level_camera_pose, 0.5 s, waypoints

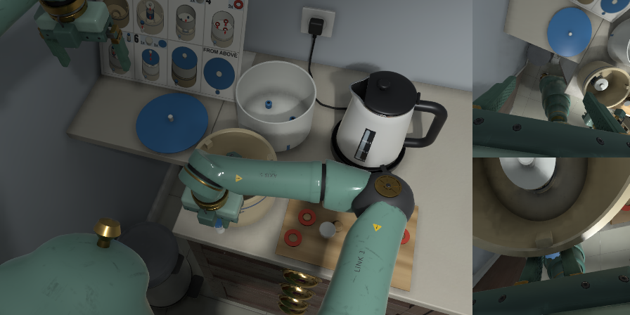R -89 834 333, 0 100 -1, 96 0 -29, 27. L -299 566 548, 0 100 0, 99 0 -14, 110. Camera 919, -5 86 50, 100 6 0
R478708333500600499596500471027 L425642387500600500599500486110

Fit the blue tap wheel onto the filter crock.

R478710333500600500595500470000 L426641387
